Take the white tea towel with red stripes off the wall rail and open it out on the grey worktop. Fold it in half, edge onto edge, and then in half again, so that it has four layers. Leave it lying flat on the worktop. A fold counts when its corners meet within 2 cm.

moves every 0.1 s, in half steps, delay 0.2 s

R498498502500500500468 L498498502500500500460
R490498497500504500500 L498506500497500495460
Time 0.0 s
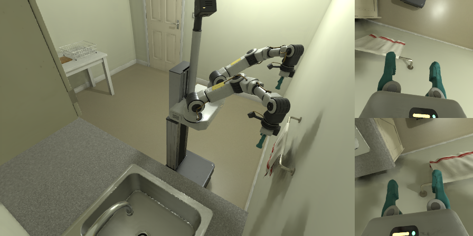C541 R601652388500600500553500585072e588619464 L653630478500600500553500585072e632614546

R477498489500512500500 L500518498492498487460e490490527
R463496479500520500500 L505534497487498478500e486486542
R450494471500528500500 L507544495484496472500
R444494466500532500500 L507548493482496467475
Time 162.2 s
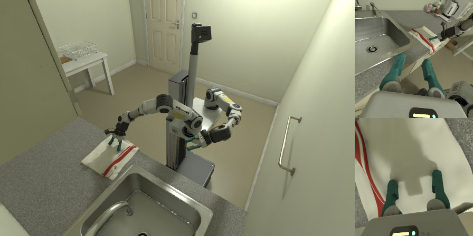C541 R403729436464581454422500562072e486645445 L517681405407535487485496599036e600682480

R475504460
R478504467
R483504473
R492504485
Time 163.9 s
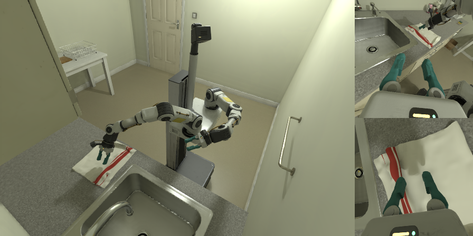C541 R397720399466577446416501554035e487651435 L517681405407535487485496599036e600682480

R507530436
R503542476
R500538500
R499524504
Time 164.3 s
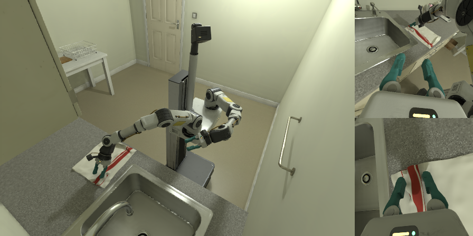C541 R398724382468575442413501549035e485657431 L517681405407535487485496599036e600682480

R502510502
R504506503
hold
hold
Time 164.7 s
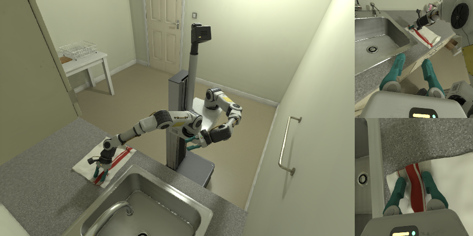C541 R398728382468574441413501549035e485658431 L517681405407535487485496599036e600682480

hold
R513506496500500500528
R524506489
R532506484
R530506484
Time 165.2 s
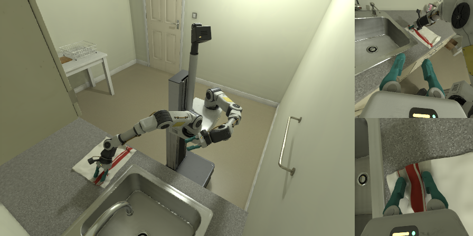C541 R399728382467574441413500549035e486657430 L517681405407535487485496599036e600682480

R524506487
R519504493
hold
R506504499
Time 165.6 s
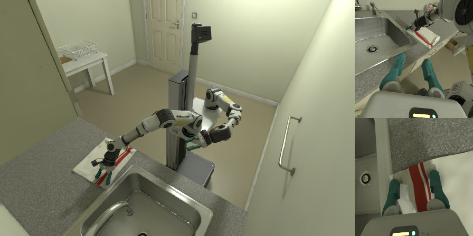C541 R404729379467574441413500549064e489654429 L517681405407535487485496599036e600682480

hold
hold
R504482501500498498490
R505462505500498498490
R506452529500498498490
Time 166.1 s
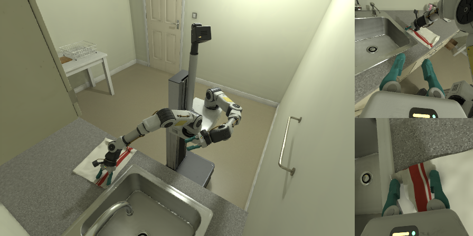C541 R405729378467574441413500549063e489654429 L517681405407535487485496599036e600682480

R510462556500498500476
R510484576500496500500
R512508576500494500500
R507528551
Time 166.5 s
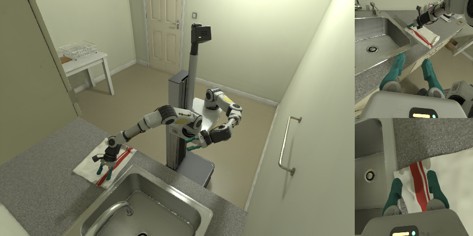C541 R406721385468574441412500547053e492647434 L517681405407535487485496599036e600682480

R505538523
R504536503
R502526502
R495510507500504500500
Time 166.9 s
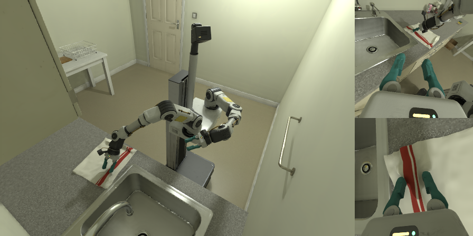C541 R407727394470574440411500545035e489648436 L517681405407535487485496599036e600682480

R486506514500506500500
R475506517500510500500
R471506518500510500500
R480506515502508498500
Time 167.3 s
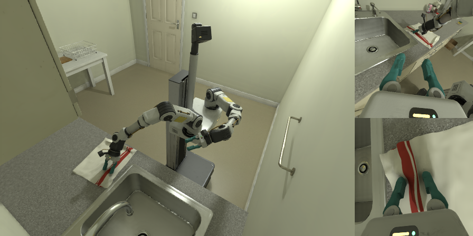C541 R406728395468574441412500548035e488649436 L518681405407535487485496599036e600682480

hold
hold
R500506502500500500500
hold
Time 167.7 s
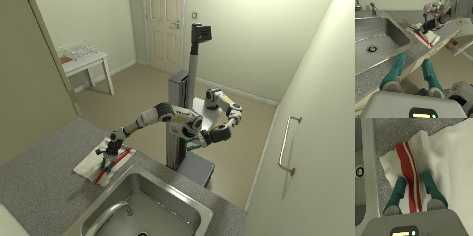C541 R402728397466574443414500551034e487650436 L517681405407535487485496599036e600682480

hold
hold
hold
R511506495500500500529
R522506489
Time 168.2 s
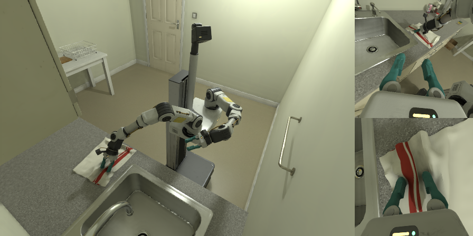C541 R402728397466574442414500551034e487650436 L517681405407535487485496599036e600682480

R531506482
R533506480502500498500
R535506481
R530506484
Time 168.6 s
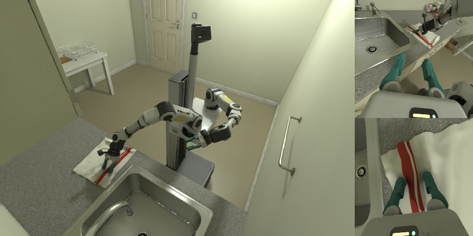C541 R407728394465574442414500551057e490647436 L517681405407535487485496599036e600682480

R522504489
hold
hold
hold
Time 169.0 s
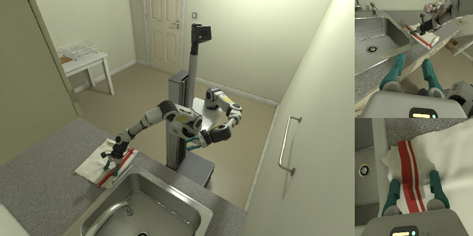C541 R411729392466574443414500551063e492645435 L517681405407535487485496599036e600682480

R502500498500500500510
R502480498
R499456504500502500500
R485448524500512498500
R469460546502524498500
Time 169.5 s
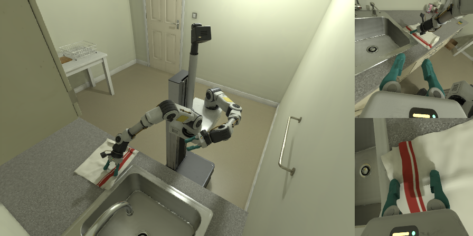C541 R411725392465574443414500552072e494644436 L517681405407535487485496599036e600682480

R458480559502532498500
R455492562502536498500
R453498566503538496500
R454498566505538497500
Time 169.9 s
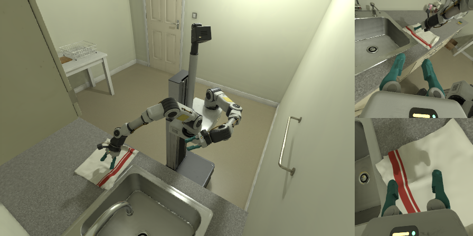C541 R403720402456576452427501568072e494643437 L517681405407535487485496599036e600682480

R454498566505538497500
R455500564502538498500
R457508565502536498500
R460518559504532499500
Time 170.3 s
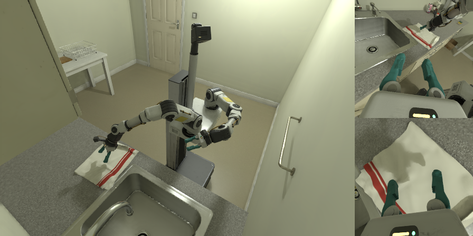C541 R393720415447578466447501585072e492646435 L517681405407535487485496599036e600682480

R477532537502520498500
R492542517502510500500
R501536504e491520493
R502524502e493516493
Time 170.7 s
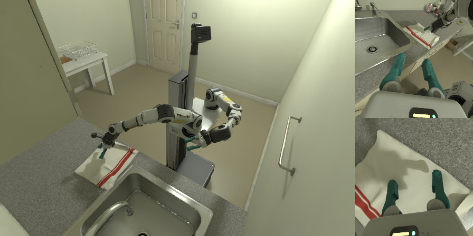C541 R387726423444579476461500592072e488651434 L517681405407535487485496599036e600682480

R502510500
hold
hold
hold
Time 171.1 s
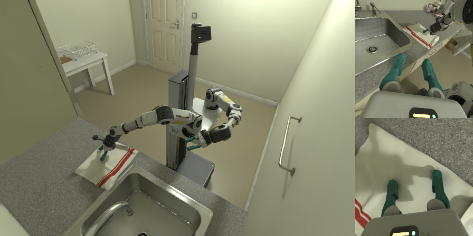C541 R387729423443579476461500592072e487652433 L517681405407535487485496599036e600682480

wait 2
R499502506500502500500
R496504512500506500500
R493504519500510500500
R493504521500514500500
R493504521500514500500
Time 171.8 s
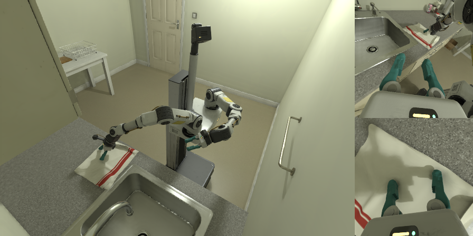C541 R387729425442579478465500594072e487653433 L517681405407535487485496599036e600682480

R493504519500512498500
R496504514
hold
hold
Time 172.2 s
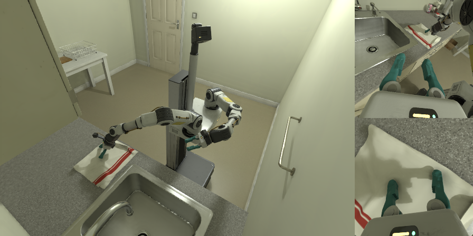C541 R385729428441579483472500596072e486654432 L517681405407535487485496599036e600682480

R500504502500500500500
hold
R502494502500500500490
R502470502500500500490
R503452508500506500490
R511456526502518500500
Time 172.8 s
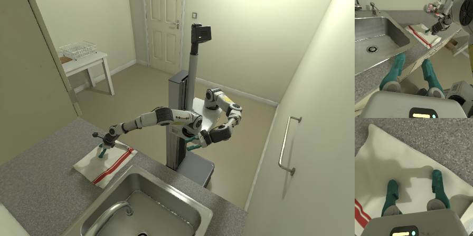C541 R385727429441579483472500596072e487653432 L517681405407535487485496599036e600682480

R517476541502530500460
R518488547502536500460
R519496551502540500466
R519504553504540501500
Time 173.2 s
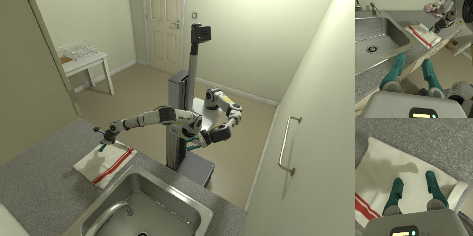C541 R387721436439579494490499599024e492651429 L517681405407535487485496599036e600682480

R518514547504534501500
R512530532502520500500
R508540517
R503534510
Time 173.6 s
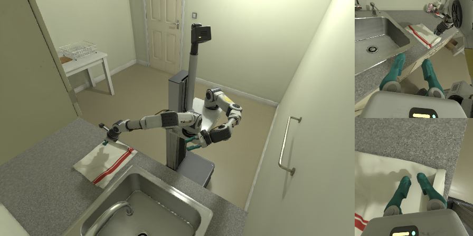C541 R390724444439579509512498599014e494655424 L517681405407535487485496599036e600682480

R503522508
hold
hold
hold
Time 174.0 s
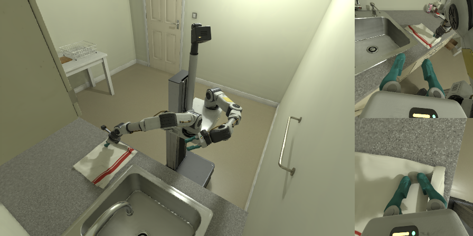C541 R391729445439578509512498599014e492655425 L517681405407535487485496599036e600682480

hold
R502506512500500498540
R505504523500500498540
R506504531500500498540
R504504531500500500540
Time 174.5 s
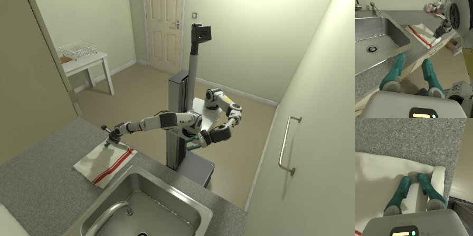C541 R391729446439578509512498599014e492654426 L517681405407535487485496599036e600682480

R504506529500500500540
R505506525500500498540
R502506514500500498540
R501506508500500498540
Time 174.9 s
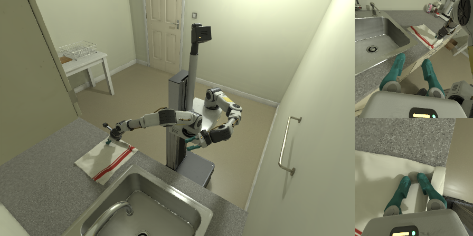C541 R392729452438578509512498599014e491652429 L517681405407535487485496599036e600682480

R500508500500500498539
hold
hold
hold
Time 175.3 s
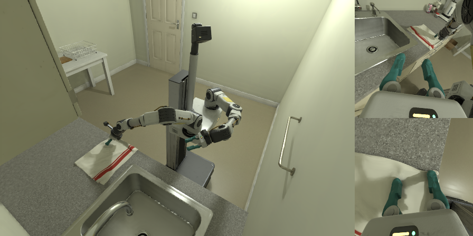C541 R392728453439579509513499599053e490652430 L517681405407535487485496599036e600682480

hold
hold
hold
R502504500
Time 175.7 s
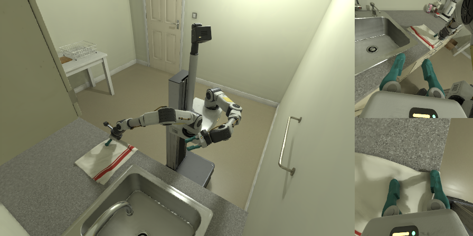C541 R392729453439579509513499599071e490652430 L517681405407535487485496599036e600682480

hold
hold
R502478500500500500490
R503454494500496500490
R504444470500486502490
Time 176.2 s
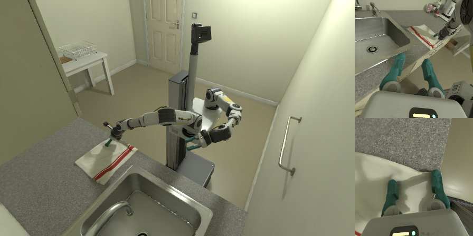C541 R392728453439579509513499599072e491652430 L517681405407535487485496599036e600682480

R506454442500474502468
R509472422500466502500
R508486414498464502500
R508492412498462502500
